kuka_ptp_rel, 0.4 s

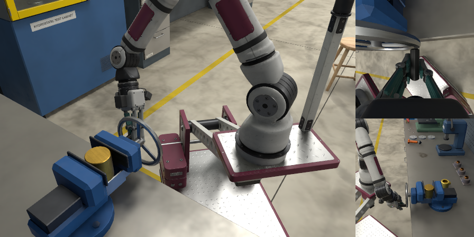R joints 132 29 19 119 24 50 -82, 238 -392 902, 51 2 -86, -65 -64 -40, 17. Torso joints 355. Camera 959 -384 1491, -80 14 -59, 17 98 0

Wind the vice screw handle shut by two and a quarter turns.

PTP_REL {A1 -0.26, A2 0.23, A3 2.57, A4 10.33, A5 4.57, A6 -10.46, A7 -4.00}
GRIP(0.5)
